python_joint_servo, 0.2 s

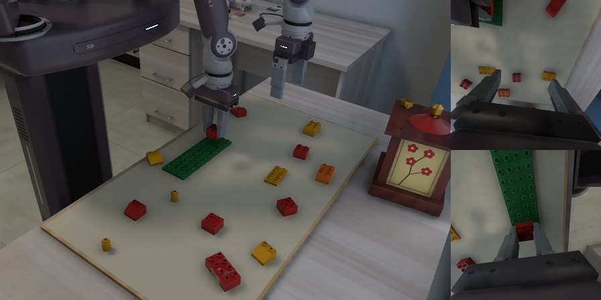R joints -54 52 26 86 0 16 -37, 293 129 57, 0 -1 -100, -100 -2 0, 31. L joints 10 31 23 106 0 20 -10, 414 251 169, 0 0 -100, 0 100 0, 94. Torso joints 751. Base. Camera 791 -567 583, -46 69 -57, 81 58 5
right.servo_j([-0.939, 0.903, 0.461, 1.501, -0.002, 0.283, -0.648])
right.gripper.move(0.031)
left.servo_j([0.171, 0.547, 0.396, 1.844, -0.001, 0.355, -0.170])
left.gripper.move(0.094)
torso.move(0.751)
base.move(0.000, 0.000, 0.000)

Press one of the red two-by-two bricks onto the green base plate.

right.servo_j([-0.940, 0.936, 0.465, 1.477, 0.003, 0.266, -0.650])
right.gripper.move(0.021)
